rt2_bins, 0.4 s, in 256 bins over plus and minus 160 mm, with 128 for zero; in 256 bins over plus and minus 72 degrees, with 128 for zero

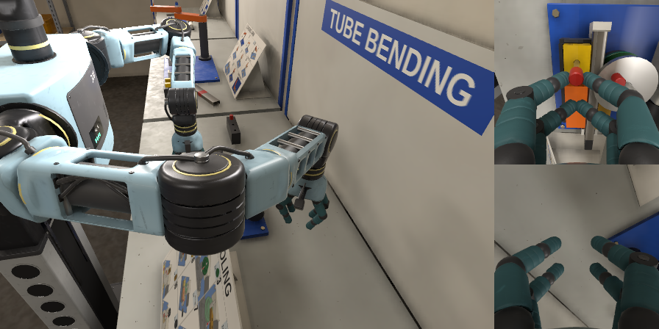R 539 -160 162, 0 0 -100, -86 52 0, 32, tips 18 -24 131, 19 24 131, -19 24 131, -19 -24 131. L 295 109 122, -2 1 -100, 100 2 -2, 10, tips 18 12 131, 19 -14 131, -19 -6 128, -19 6 128. Base. Camera 315 -601 685, 16 77 -62, 98 -20 2

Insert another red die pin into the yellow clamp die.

0 128 128 128 128 128 128 182 128 128 128 128 128 128 128 128 128 128 128 128 128 128 120 128 128 128 255 128 128 128 128 128 127 128 128 128 128 128 128 128 128 128
